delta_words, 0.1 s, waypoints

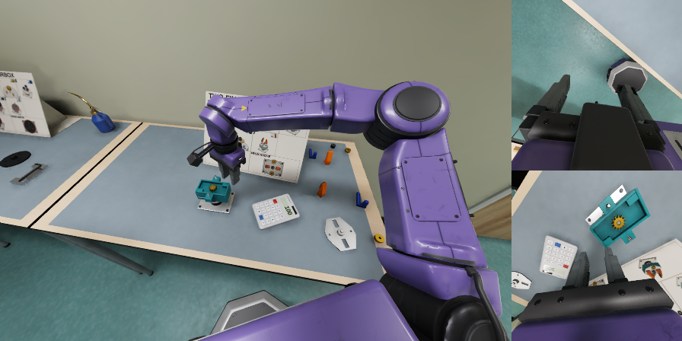R -79 412 344, -1 100 0, -79 -1 62, 31. L -554 280 133, 0 100 0, 97 0 26, 94. Base. Head -15 48. Camera 1355, 0 74 67, 100 0 0

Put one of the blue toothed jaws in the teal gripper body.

R right 98 up 1 near 2 cw 16 close 1 L up 1 tipaway 0 B500500500 E501501
